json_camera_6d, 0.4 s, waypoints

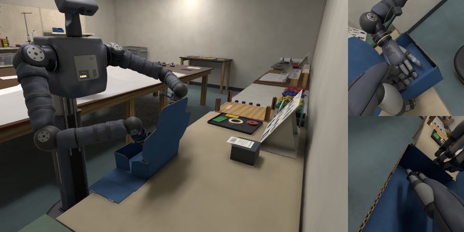R -127 197 1043, -5 95 31, 56 -23 80, 28, tips 56 104 75, 27 143 97, 5 149 107, -18 145 98, -40 120 88. L -41 81 1118, -3 94 33, 52 -26 81, 30, tips 15 -24 125, 21 -70 125, 4 -68 124, -12 -71 121, -28 -72 109. Base. Camera 1347, 3 -94 -34
{"right": {"position": [-0.127, 0.197, 1.043], "rotation": [-0.828, -0.216, 0.517, 0.557, -0.228, 0.798], "gripper": 0.028, "thumb": [0.056, 0.104, 0.075], "index": [0.027, 0.143, 0.097], "middle": [0.005, 0.149, 0.107], "ring": [-0.018, 0.145, 0.098], "little": [-0.040, 0.120, 0.088]}, "left": {"position": [-0.041, 0.081, 1.118], "rotation": [-0.851, -0.198, 0.486, 0.524, -0.261, 0.811], "gripper": 0.030, "thumb": [0.015, -0.024, 0.125], "index": [0.021, -0.070, 0.125], "middle": [0.004, -0.068, 0.124], "ring": [-0.012, -0.071, 0.121], "little": [-0.028, -0.072, 0.109]}, "base": [0.000, 0.000, 0.000]}

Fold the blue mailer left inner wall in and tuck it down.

{"right": {"position": [-0.125, 0.192, 1.041], "rotation": [-0.834, -0.212, 0.510, 0.550, -0.224, 0.805], "gripper": 0.029, "thumb": [0.055, 0.104, 0.075], "index": [0.027, 0.144, 0.096], "middle": [0.005, 0.151, 0.104], "ring": [-0.018, 0.144, 0.097], "little": [-0.040, 0.123, 0.085]}, "left": {"position": [-0.040, 0.086, 1.123], "rotation": [-0.851, -0.205, 0.483, 0.523, -0.273, 0.807], "gripper": 0.032, "thumb": [0.015, -0.024, 0.124], "index": [0.021, -0.070, 0.125], "middle": [0.003, -0.073, 0.127], "ring": [-0.012, -0.071, 0.121], "little": [-0.028, -0.073, 0.109]}, "base": [0.000, 0.000, 0.000]}
